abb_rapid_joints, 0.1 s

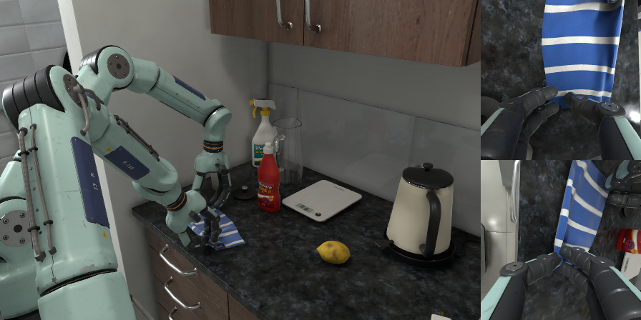R joints -80 66 -37 105 -7 15 53, 510 215 876, 51 6 -86, 86 5 51, 0, tips 0 -11 176, 15 5 179, -15 5 178. L joints 8 44 -4 82 -42 69 -26, 632 366 874, -12 2 -99, -98 18 12, 8, tips 0 16 177, 15 -14 178, -15 -15 178. Torso joints 504. Camera -24 -586 1545, 58 70 -42, 76 -65 -4
T_ROB_R: MoveAbsJ [-80.3,66.0,-37.3,104.9,-6.9,15.3,53.3], vmax, fine, tool0;
T_ROB_R: g_MoveTo 0.0;
T_ROB_R: Set_thumb [0.0,-11.2,176.3];
T_ROB_R: Set_index [15.2,4.6,178.7];
T_ROB_R: Set_middle [-15.2,5.0,178.2];
T_ROB_L: MoveAbsJ [8.2,44.2,-3.8,82.3,-42.0,68.7,-26.2], vmax, fine, tool0;
T_ROB_L: g_MoveTo 8.5;
T_ROB_L: Set_thumb [0.0,16.4,177.0];
T_ROB_L: Set_index [15.2,-14.4,178.2];
T_ROB_L: Set_middle [-15.2,-14.8,178.3];
Set_torso [504.1];

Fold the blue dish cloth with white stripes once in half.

T_ROB_R: Set_thumb [0.0,-2.5,172.9];
T_ROB_R: Set_index [15.2,-3.3,175.1];
T_ROB_R: Set_middle [-15.2,-3.2,174.6];
T_ROB_L: MoveAbsJ [8.8,44.0,-3.6,84.0,-41.5,65.4,-25.0], vmax, fine, tool0;
T_ROB_L: g_MoveTo 8.0;
T_ROB_L: Set_thumb [0.0,15.6,177.2];
T_ROB_L: Set_index [15.2,-14.1,178.4];
T_ROB_L: Set_middle [-15.2,-15.0,178.5];
